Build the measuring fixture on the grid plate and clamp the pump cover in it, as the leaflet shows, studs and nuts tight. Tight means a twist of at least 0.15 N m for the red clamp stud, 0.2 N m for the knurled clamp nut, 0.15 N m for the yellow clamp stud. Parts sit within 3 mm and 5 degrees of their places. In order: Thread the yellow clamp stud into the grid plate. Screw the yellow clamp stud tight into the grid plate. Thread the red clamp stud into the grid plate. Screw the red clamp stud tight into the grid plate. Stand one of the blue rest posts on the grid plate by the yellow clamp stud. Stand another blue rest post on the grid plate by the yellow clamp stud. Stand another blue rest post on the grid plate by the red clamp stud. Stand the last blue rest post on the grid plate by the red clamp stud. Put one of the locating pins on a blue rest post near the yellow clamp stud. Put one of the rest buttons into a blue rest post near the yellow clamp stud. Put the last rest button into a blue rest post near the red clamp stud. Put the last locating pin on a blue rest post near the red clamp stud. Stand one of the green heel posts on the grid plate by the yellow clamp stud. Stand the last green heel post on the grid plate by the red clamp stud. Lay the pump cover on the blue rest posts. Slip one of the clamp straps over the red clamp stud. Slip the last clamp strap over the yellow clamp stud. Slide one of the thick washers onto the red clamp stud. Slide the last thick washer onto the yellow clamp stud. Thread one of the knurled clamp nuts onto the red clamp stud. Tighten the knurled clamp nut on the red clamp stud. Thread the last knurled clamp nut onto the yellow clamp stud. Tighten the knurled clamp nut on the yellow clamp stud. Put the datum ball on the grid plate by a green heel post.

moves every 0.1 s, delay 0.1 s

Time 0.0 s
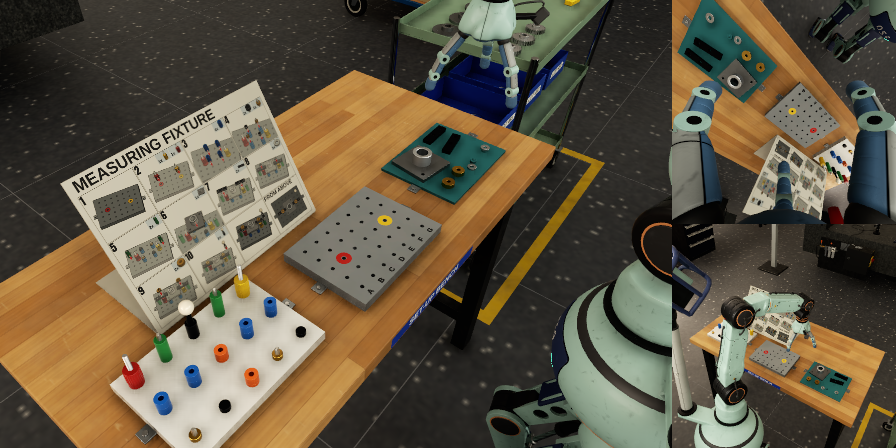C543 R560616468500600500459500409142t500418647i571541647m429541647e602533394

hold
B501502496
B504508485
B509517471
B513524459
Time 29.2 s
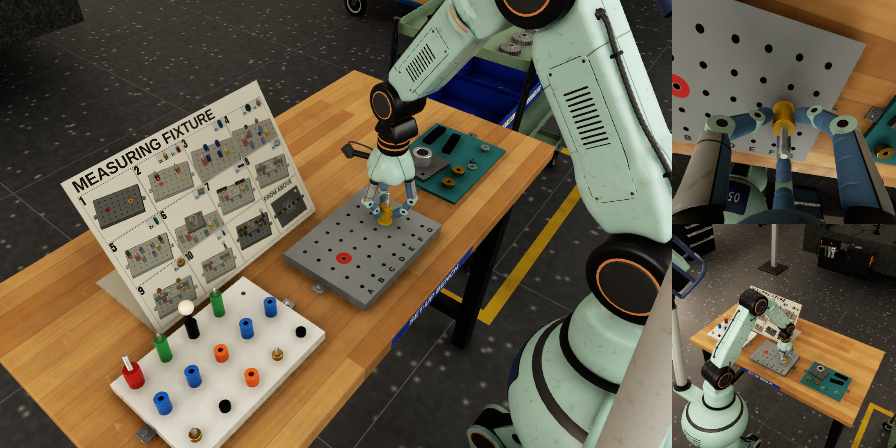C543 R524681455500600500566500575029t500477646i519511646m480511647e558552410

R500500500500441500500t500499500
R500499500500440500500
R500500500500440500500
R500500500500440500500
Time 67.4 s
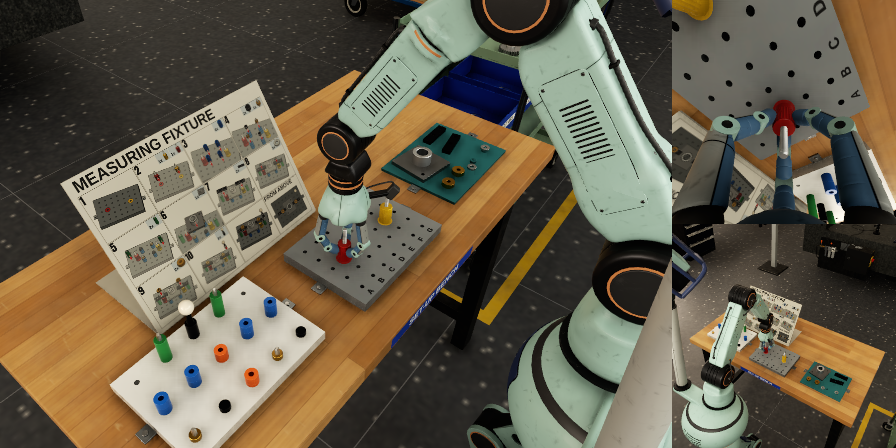C543 R502681428500600501466501406019t500482647i515510646m487508646e548551398

R501500499500556500500
R501500498500555500500
R501500498500556500500
R501500498499555500500
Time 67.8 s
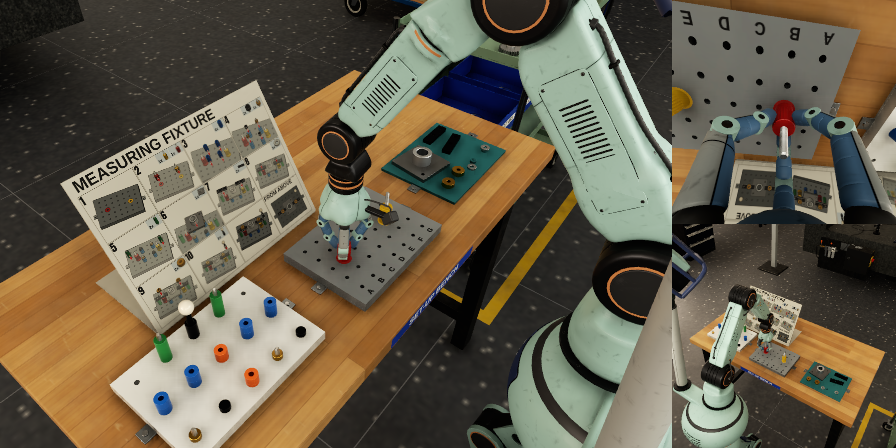C543 R502681428500600501404500472019t500482647i515510646m486508646e548551398

R501500497499555500500
R500500497500556500500i486488491m519489488
R500500497500557500500
R500500497500555501500
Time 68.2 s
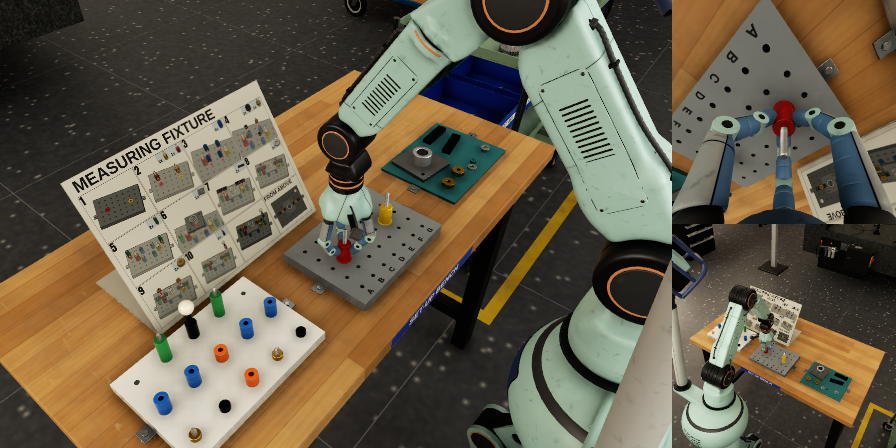C543 R502681428500600500410500544019t500482646i515510646m486508646e548551398

R499500497500555501500
R499500497500556500500
R499500497499556500500
R498500498500555501500t500515493i486486491
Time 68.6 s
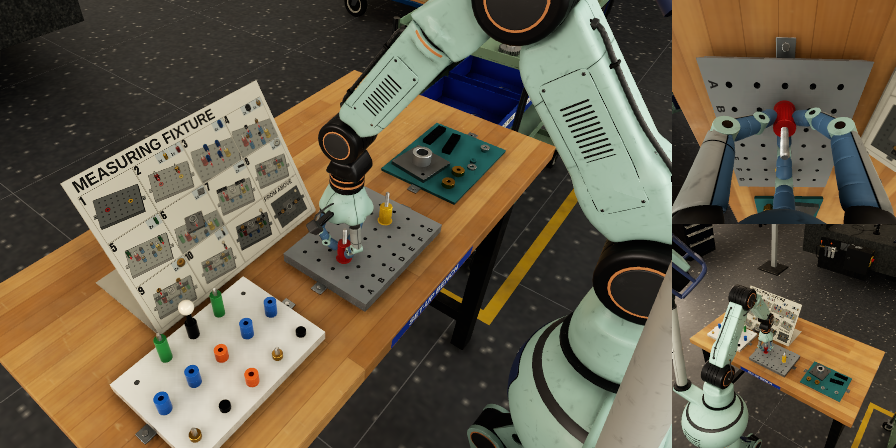C543 R503681428500600500472500596019t500483646i515511646m486509646e548551398

R498500498500555501500
R498500498500556500500
R498500499500555500500
R498500499500555500500i485486490m518486488
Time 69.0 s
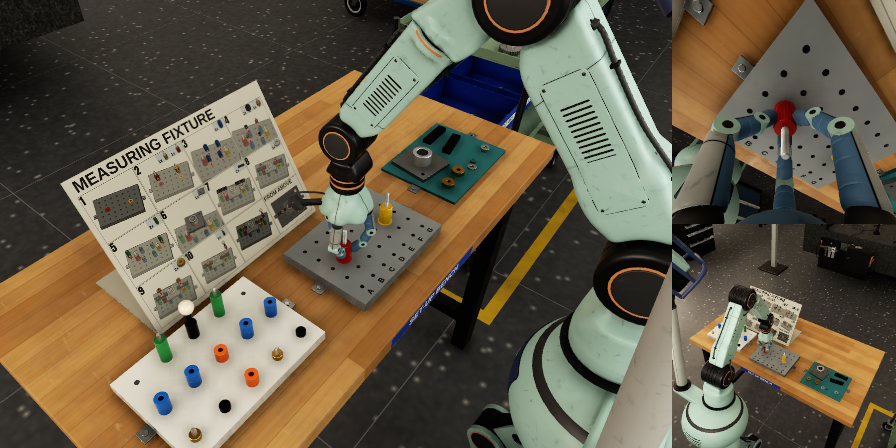C543 R502681428500600500560500580019t500483646i516511646m487509646e548551398

R498500499500556501500
R498500500500555501500
R499500500500554500500
R499500500500555500500
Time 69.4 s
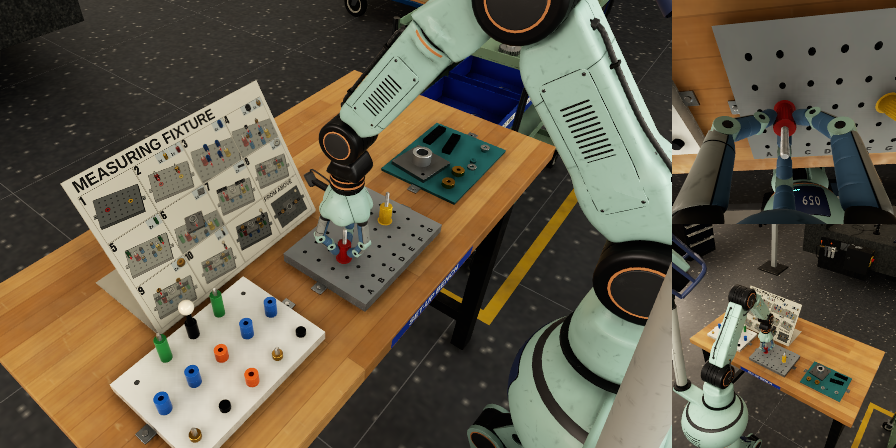C543 R502681428500600500598500520018t500483646i516510646m487508646e548551398

R499500500500553500500
R499500500500533500500
hold
R500500500500502500500t500513494i487488492m514489491
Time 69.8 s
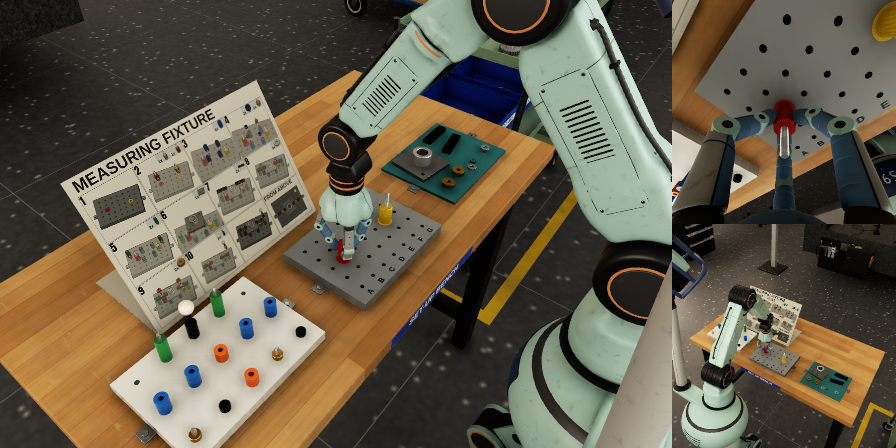C543 R502681427500600500592500460018t500482647i516510646m487508646e548551398

Rt500511496i490490494m512490493
hold
R500500500500498500500t500509497i492492496m509493495
R500500500500493500500t500503498i497497498m503498498
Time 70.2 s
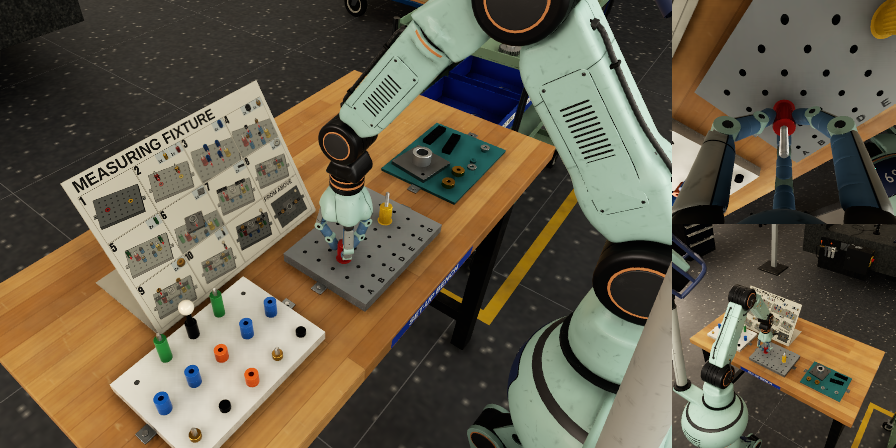C543 R502681427500600500592500460019t500482647i516509646m487508646e548551398

R500500500500484500500t500499500i501501500m499501500
R500500500500468500500t500497500i503501500m498502500
R500500500500453500500t500496500i504502500m496502500
R500500501500445500500
